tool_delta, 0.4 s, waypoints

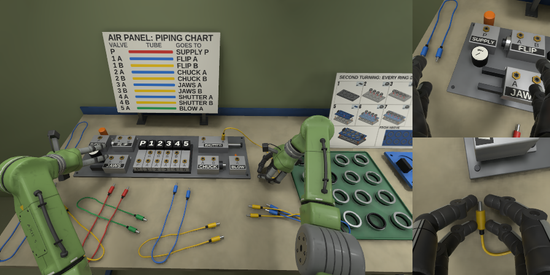R 214 621 416, -36 93 5, 13 0 99, 7, tips 18 -12 146, 18 11 146, -18 12 147, -18 -13 147. L -419 523 427, -15 64 75, 98 0 20, 126, tips 18 74 147, 18 -74 147, -18 -74 147, -18 74 147. Base. Head 0 46. Camera 643, 0 72 70, 100 0 0

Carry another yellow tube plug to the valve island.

R494500496500552500501t500500500i500501500m500500499r500502500 L500500500500500500500t500500500i500500500m500500500r500500500 B500500500
